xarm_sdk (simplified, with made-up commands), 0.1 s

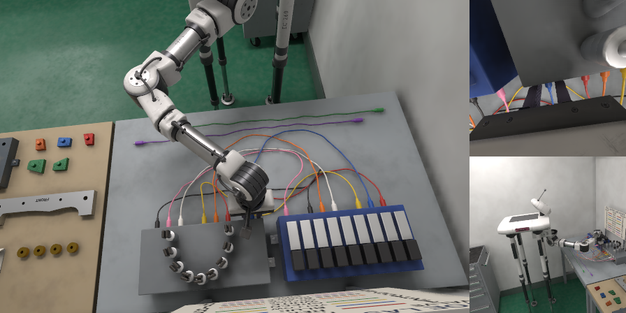R 801 91 51, 14 3 -99, 19 -98 0, 26. Base. Camera 945 106 824, -38 -10 -92, -10 99 -6
arm.set_servo_cartesian([800.8, 91.3, 50.9, -179.8, -8.0, 10.7])
arm.set_gripper_position(200)
base.move(0.0, 0.0, 0.0)

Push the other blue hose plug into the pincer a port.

arm.set_servo_cartesian([800.3, 91.0, 50.9, -179.8, -7.9, 10.7])
arm.set_gripper_position(193)
base.move(-0.1, 0.0, 0.0)
